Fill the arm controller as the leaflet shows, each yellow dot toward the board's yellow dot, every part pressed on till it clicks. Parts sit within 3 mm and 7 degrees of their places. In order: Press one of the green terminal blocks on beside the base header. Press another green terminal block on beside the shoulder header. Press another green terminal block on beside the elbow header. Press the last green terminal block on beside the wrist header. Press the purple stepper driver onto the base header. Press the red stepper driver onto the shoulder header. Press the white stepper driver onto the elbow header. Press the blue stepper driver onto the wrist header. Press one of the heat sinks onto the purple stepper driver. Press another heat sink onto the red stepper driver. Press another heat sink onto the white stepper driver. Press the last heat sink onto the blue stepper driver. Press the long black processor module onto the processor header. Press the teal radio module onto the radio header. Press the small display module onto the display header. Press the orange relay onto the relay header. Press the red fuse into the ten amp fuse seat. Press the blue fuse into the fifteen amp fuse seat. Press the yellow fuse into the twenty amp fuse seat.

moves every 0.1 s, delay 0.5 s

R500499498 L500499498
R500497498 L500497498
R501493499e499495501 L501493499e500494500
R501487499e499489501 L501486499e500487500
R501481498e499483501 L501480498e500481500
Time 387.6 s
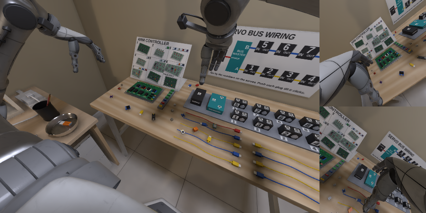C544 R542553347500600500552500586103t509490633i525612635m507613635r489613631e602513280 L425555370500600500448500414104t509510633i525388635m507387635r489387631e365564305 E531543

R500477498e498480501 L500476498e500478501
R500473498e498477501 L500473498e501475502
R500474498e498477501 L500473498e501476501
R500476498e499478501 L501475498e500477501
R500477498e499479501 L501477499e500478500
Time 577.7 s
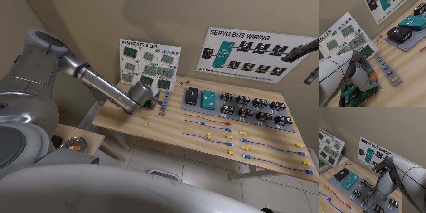C555 R621565334470595502508500600103t509490633i525612635m506613635r489613631e652532224 L491644359501600503467503405006t516465634i517435635m507452568r489453560e405554341 E514554

L498510500501499500500t501480493
L499504499t501480493
Lt501480493
Lt501480493
Lt501480493
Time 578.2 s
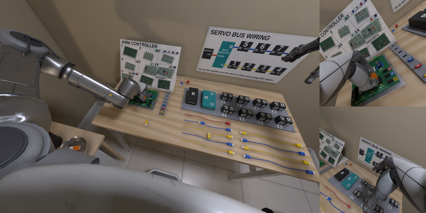C555 R622565334470595502508500600103t509490633i525612635m506613635r489613631e653532224 L475647369500600503478503402006t516465634i517435635m507452568r489453560e393551335 E514554

Lt501480493
Lt501480493
Lt501480493
Lt501480493
Lt501480493
L499499499499500500500t501480493
L500501500t501480493
L500503500t501480493
L500504499t501480493
L499504499t501480493
L499502499499500499500t501480493
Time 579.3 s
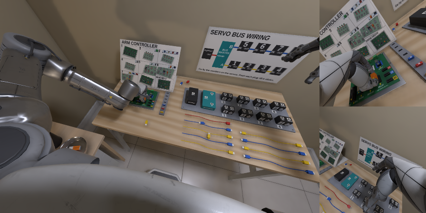C555 R621565334470595502508500600103t509490633i525612635m506613635r489613631e652532224 L475649369500600504479504402006t516465634i517435635m507452568r489453560e393553334 E514554

Lt501480493
L499499500500500500500t501480493
Lt501480493
Lt501480493
L499499499t501480493
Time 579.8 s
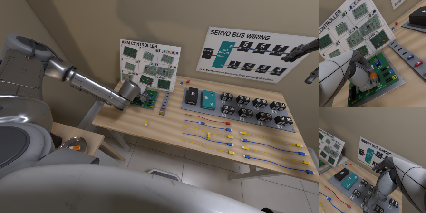C555 R621565334470595502508500600103t509490633i525612635m506613635r489613631e652532224 L475651369500600503479503402006t516465634i517435635m507452568r489453560e393554335 E514554

Lt501480493
Lt501480493
Lt501480493
L499499500t501480493
L499500500500501500500t501480493
L499502500t501480493
L499505500t501480493
L500505500t501480493
L499504499t501480493
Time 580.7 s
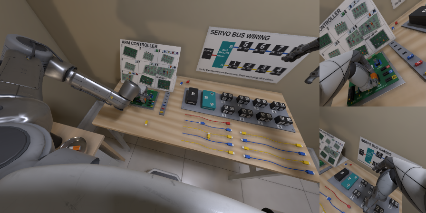C555 R621565334470595502508500600103t509490633i525612635m506613635r489613631e652532224 L475651369500600502479502402006t516465634i517435635m507452568r489453560e393554335 E514554

L499503499t501480493
Lt501480493
L499501499t501480493
L499500498t501481493
Lt501480493
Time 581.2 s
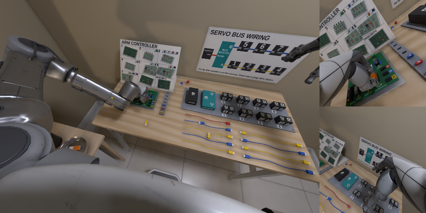C555 R621565334470595502508500600103t509490633i525612635m506613635r489613631e652532224 L475653370500600502478502402006t516465634i517435635m507452568r489453560e394555335 E514554

Lt501481493
L498499499t501481493
L498500499t501481493
L498501498t501481494
L499502498t501481494
L499503498t501481494
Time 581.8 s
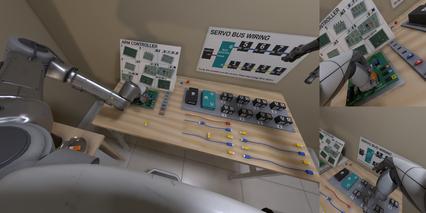C555 R622565334470595502508500600103t509490633i525612635m506613635r489613631e652532224 L475653370500600502478502402006t516465634i517435635m507452568r489453560e393555335 E514554

L498503499t501481494
L498503498t501481493
Lt501481493
L499504499t501481493
Lt500481494
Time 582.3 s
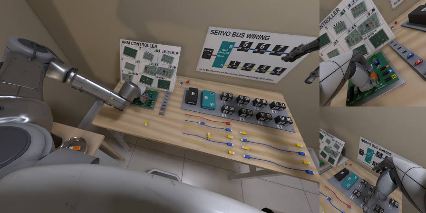C555 R621565334470595502508500600103t509490633i525612635m506613635r489613631e652532224 L475653370500600502478502402006t516465634i517435635m507452568r489453560e393556334 E514554

Lt500481494
Lt500481494
L498504498t500481494
L498505498t500481493
L498506499t500481493
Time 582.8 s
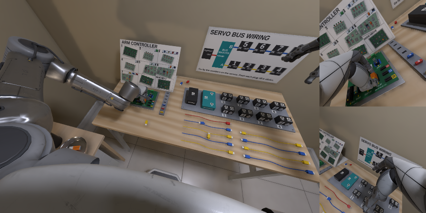C555 R622565334470595502508500600103t509490633i525612635m506613635r489613631e652532224 L475653370500600502478502403006t516465633i517435635m507452568r489453560e393556335 E514554

Lt500481494
L499505498t500481494
Lt500481494
L498505499t500481494
L498506499t500481494
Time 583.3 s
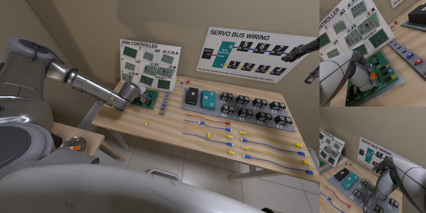C555 R622565334470595502508500600103t509490633i525612635m506613635r489613631e652532224 L475653370500600502478502402006t516465633i517435635m507452568r489453560e393556335 E514554

L499499499500500500500t500481493
Lt500480493
Lt500481494
L499500499t500480493
Lt500480493
Lt500489497i502511497
L499499499t500499500i500501500
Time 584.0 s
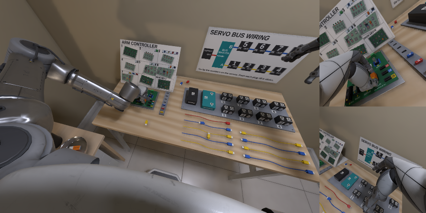C555 R622565334470595502508500600103t509490633i525612635m506613635r489613631e652532225 L475654370500600502478502402006t516465633i517435635m507452568r489453560e393557335 E514554

Lt500501500i500499500
hold
Lt500501500
Li500499500
L500495500t500503500i500497500
L500485500
L507478497i500497500m500500502r500501502
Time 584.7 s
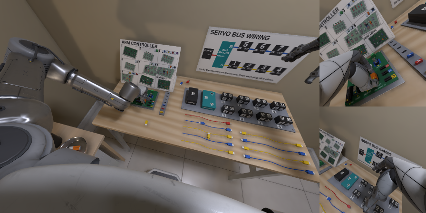C555 R621565334470595502508500600103t509490633i525612635m506613635r489613631e652532224 L475653370500600502478502402009t516467634i517433635m507452568r489453560e393557334 E514554

L519476490501500500500m500501506r500501505e512491508
L533482483502500500500t500501500m500502508r500501506e525498515
L542491478503499499500m499501507r500501506e536508519
L546498476503499499500m499499504r500501505
L543502477m500500502r500502504
L535502481502500500500m500500502r500501503
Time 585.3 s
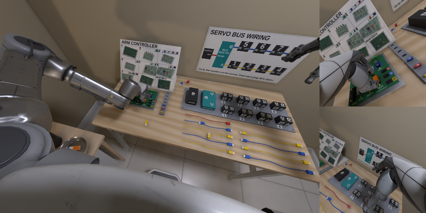C555 R622565334470595502508500600103t509490633i525612635m506613635r489613631e653532224 L477648369500600502478502402013t515470634i517429635m507452569r489454561e393554334 E514554

L525502485i499500500m500500502
L516500490m500500502e520505506
Lm500500502
L501499499
hold
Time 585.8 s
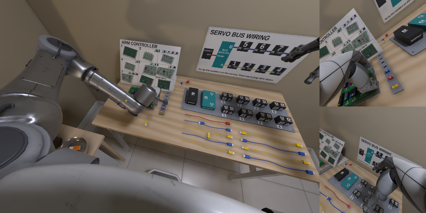C555 R621565334470595502508500600103t509490633i525612635m506613635r489613631e652532224 L498645358501600506479506402014t515471634i517428635m507453577r489456570e409558342 E514554

hold
hold
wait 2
Re501498501 L500506499t500498501i500504500
L502513499t501496501i501505500
L502518498i501506500
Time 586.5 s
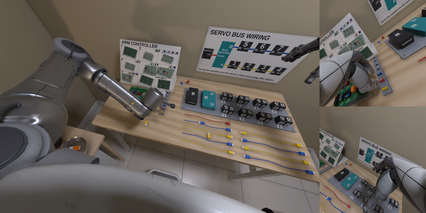C555 R621565334470595502508500600103t509490633i525612635m506613635r489613631e652532224 L504645355501600508479508403014t515471634i516428636m507453580r489456571e417561345 E514554

L501520498t500498500i500502500
L500516499t500494498i500506498m500500499r500500499
L500512499t501498500i500502500m500499500r501500500
L499506498t501496500i501504500
L499502499i500502501m500500501r500500501e502499501
L499500500t500496500i500504500
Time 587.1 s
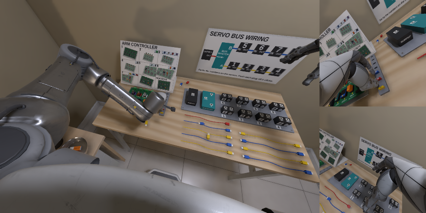C555 R621567334470595502508500600103t509490633i525612635m506613635r489613631e652533224 L505652355501600507479507403008t516467635i517433636m507453580r489456571e419566344 E514554

Lt501496500i500505500
Lt501496500i501505500
Lt501496500i501505500
Lt500497499i501504499m500500499
Lt500493497i501508496m500500497r500500498
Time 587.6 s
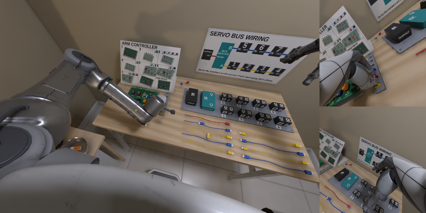C555 R621567334470595502508500600103t509490633i525612635m506613635r489613631e652533224 L505657355501600508479508403000t516462634i517438636m507453580r489456571e420570344 E514554

Lt501489496i502512495m500500496r500500497
Lt501488496r500500497
L499497499t501488497i502512496m500500497r500500497
L499489499t501488497m500500497r500500497
L498479500t501489496m500500497r500500497
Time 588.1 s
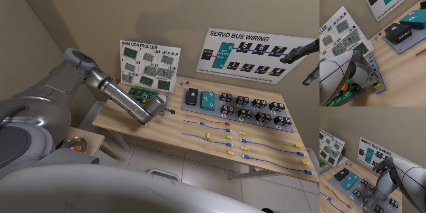C555 R621567334470595502508500600103t509490633i525612635m506613635r489613631e652533224 L505657355501600508479508403000t517460635i518442636m507453580r489456571e420570344 E514554

L491471506t501489496i502513495m500500497r500499497e488475502
L480469514499500500500
L468477524498500500500t501489496m500500497r500499497
L460490531498500499500e462476488
L460501532498500499500t501489496m500500497r500499497
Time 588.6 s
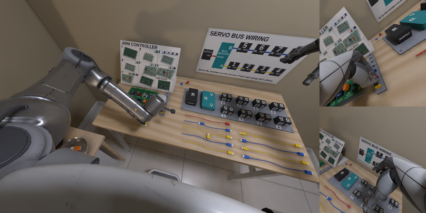C555 R621567334470595502508500600103t509490633i525612635m506613635r489613631e652533224 L505654355501600508479508403000t517458634i518442636m507453574r489456566e420569344 E514554

L466507527
L478512516t501489496m500499498r500499499
L490515506
L497510501
L499504499
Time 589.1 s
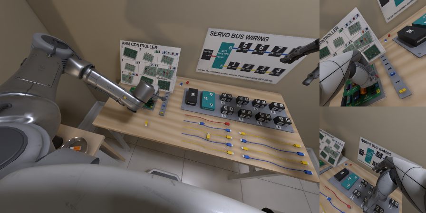C555 R621567334470595502508500600103t509490633i525612635m506613635r489613631e652533224 L492645366502600505479506402000t517458634i518442636m507453570r489455562e407557342 E514554

hold
hold
hold
hold
hold
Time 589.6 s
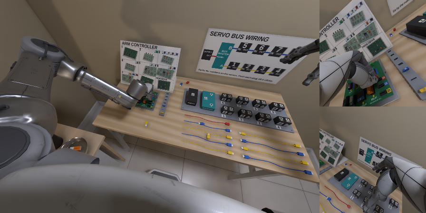C555 R621567334470595502508500600103t509490633i525612635m506613635r489613631e653533224 L484650372502600504479505402000t517459634i518442636m507452568r489454561e400557338 E514554

L499501500500499500500t502483494i503517493
L499503500t502479492i504521490
L499504500t502479492
L499503499500499501500t502479492
L499502499t502479492
Lt502480492
Lt502480492
Lt502480492
Lt502480492
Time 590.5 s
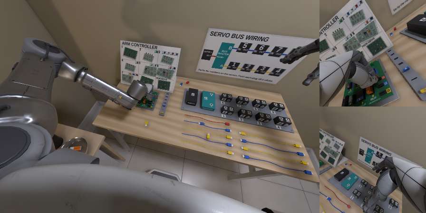C555 R621567334470595502508500600103t509490633i525612635m506613635r489613631e653533224 L484651372502600505480505402000t517458634i518443635m507452568r489454561e400559338 E514554

Lt502480492
Lt502480492
Lt502480492
Lt502480492
L499499500499501500500t502480492
L499500500t502480492
L499502500499501499500t502480492
L499505499t502480492
L499505500t502480492
L499504499t502480492
L499503499t502480492
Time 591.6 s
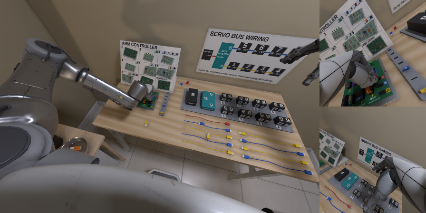C555 R621567334470595502508500600103t509490633i525612635m506613635r489613631e653533224 L484652372501600504480504402000t517458634i518442635m507452568r489454561e401559338 E514554

Lt503480492
Lt503480492
L498501499t503480492
L498501498t503480492
L498501499t503480492
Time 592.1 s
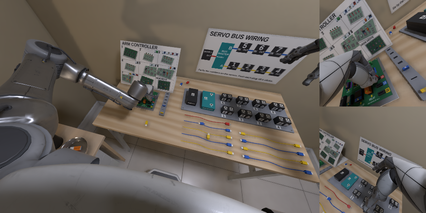C555 R621567334470595502508500600103t509490633i525612635m506613635r489613631e653533224 L485654373502600503479503402000t517458634i518442635m507452568r489454561e401560338 E514554

L499500500t503480492
Lt503480492
L499499500t503480492
L500499499t503480492
L501500499t503480492
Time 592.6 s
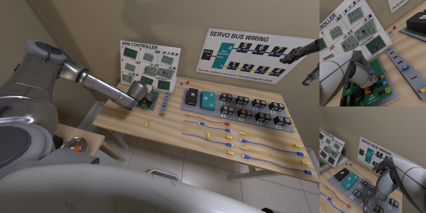C555 R621567334470595502508500600103t509490633i525612635m506613635r489613631e653533224 L484654372502600503479503402000t517458634i518442635m507452568r489454561e401560338 E514554

L501501499t503480492
L500503499t503480492
Lt503480492
Lt503480492
Lt503480492
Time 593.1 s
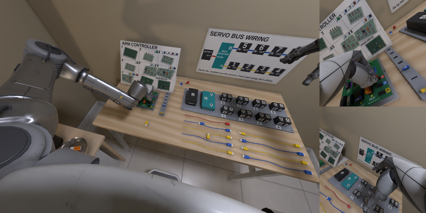C555 R621567334470595502508500600103t509490633i525612635m506613635r489613631e653533224 L485653372501600503479503402000t517458634i518442635m507452568r489454561e401560338 E514554

L499503499
hold
hold
hold
L499503499
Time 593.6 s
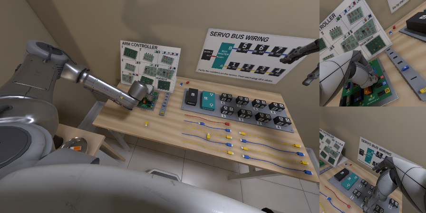C555 R622567334470595502508500600103t509490633i525612635m506613635r489613631e653533224 L485654373501600503479503402000t517458634i518442635m507452568r489454561e401560339 E514554

L499504499
hold
L499505499499500501500
hold
L499505498
L499506498
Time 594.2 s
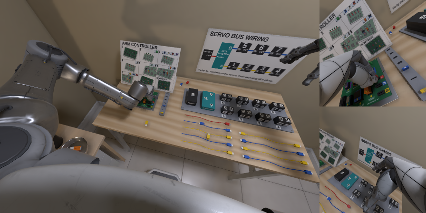C555 R622567334470595502508500600103t509490633i525612635m506613635r489613631e653533224 L485654373501600503479503402000t517458634i518442635m507452568r489454561e401560339 E514554

hold
L498506499
hold
L499505498
L499506498
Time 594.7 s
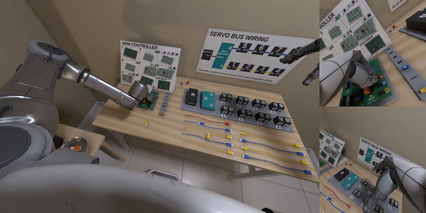C555 R622567334470595502508500600103t509490633i525612635m506613635r489613631e653533224 L485654373501600503479503402000t517458634i518442635m507452568r489454561e401560339 E514554

hold
L499506499
L499500500500500500500
hold
hold
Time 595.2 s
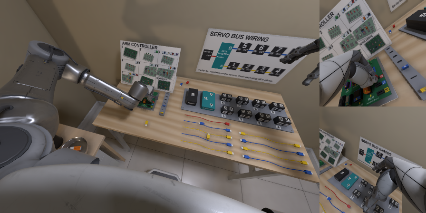C555 R622567334470595502508500600103t509490633i525612635m506613635r489613631e653533224 L485655373501600503479503402000t517457634i518442635m507452568r489454561e401561339 E514554

hold
hold
Lt503481493i503520491
L499500499t501491497i501510496
Lt500501500i499500500
